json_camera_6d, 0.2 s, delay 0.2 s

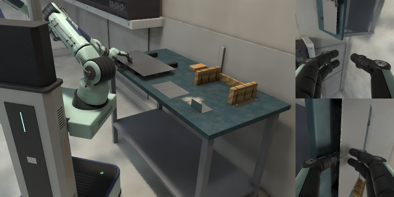R -140 -243 1819, 72 28 64, 46 -88 -14, 19, tips 0 -21 177, 15 21 178, -15 19 178. L -553 -425 1755, 51 36 78, -48 87 -9, 30, tips 0 27 177, 15 -25 178, -15 -25 178. Camera 1451, 1 -89 -45
{"right": {"position": [-0.140, -0.243, 1.819], "rotation": [-0.520, -0.394, 0.758, 0.463, -0.876, -0.138], "gripper": 0.019, "thumb": [0.000, -0.021, 0.177], "index": [0.015, 0.021, 0.178], "middle": [-0.015, 0.019, 0.178]}, "left": {"position": [-0.553, -0.425, 1.755], "rotation": [0.714, 0.324, -0.621, -0.476, 0.875, -0.091], "gripper": 0.030, "thumb": [0.000, 0.027, 0.177], "index": [0.015, -0.025, 0.178], "middle": [-0.015, -0.025, 0.178]}}

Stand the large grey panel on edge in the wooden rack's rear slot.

{"right": {"position": [-0.129, -0.243, 1.827], "rotation": [-0.523, -0.395, 0.755, 0.462, -0.876, -0.138], "gripper": 0.005, "thumb": [0.000, -0.013, 0.177], "index": [0.015, 0.012, 0.178], "middle": [-0.015, 0.016, 0.178]}, "left": {"position": [-0.553, -0.425, 1.755], "rotation": [0.714, 0.323, -0.621, -0.476, 0.875, -0.091], "gripper": 0.030, "thumb": [0.000, 0.027, 0.177], "index": [0.015, -0.025, 0.178], "middle": [-0.015, -0.025, 0.178]}}
